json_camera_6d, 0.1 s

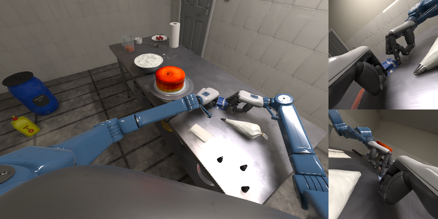R 416 -4 859, -55 43 72, -70 -71 -10, 0, tips 30 62 114, 24 69 177, 9 62 105, -14 57 94, -32 55 85. L 336 -31 883, 44 37 82, -61 79 -3, 0, tips 30 -63 114, 24 -67 177, 8 -62 105, -14 -57 94, -31 -55 84. Camera 655, 0 -67 -75
{"right": {"position": [0.416, -0.004, 0.859], "rotation": [-0.463, 0.559, -0.688, -0.699, -0.708, -0.105], "gripper": 0.000, "thumb": [0.030, 0.062, 0.114], "index": [0.024, 0.069, 0.177], "middle": [0.009, 0.062, 0.105], "ring": [-0.014, 0.057, 0.094], "little": [-0.032, 0.055, 0.085]}, "left": {"position": [0.336, -0.031, 0.883], "rotation": [0.655, 0.490, -0.576, -0.614, 0.789, -0.027], "gripper": 0.000, "thumb": [0.030, -0.063, 0.114], "index": [0.024, -0.067, 0.177], "middle": [0.008, -0.062, 0.105], "ring": [-0.014, -0.057, 0.094], "little": [-0.031, -0.055, 0.084]}}

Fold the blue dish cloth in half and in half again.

{"right": {"position": [0.416, -0.006, 0.857], "rotation": [-0.462, 0.558, -0.689, -0.698, -0.708, -0.105], "gripper": 0.000, "thumb": [0.030, 0.062, 0.114], "index": [0.025, 0.064, 0.175], "middle": [0.009, 0.062, 0.106], "ring": [-0.014, 0.057, 0.094], "little": [-0.032, 0.055, 0.085]}, "left": {"position": [0.336, -0.030, 0.884], "rotation": [0.655, 0.490, -0.575, -0.615, 0.788, -0.029], "gripper": 0.000, "thumb": [0.030, -0.063, 0.114], "index": [0.024, -0.066, 0.176], "middle": [0.008, -0.062, 0.105], "ring": [-0.014, -0.057, 0.094], "little": [-0.031, -0.055, 0.085]}}
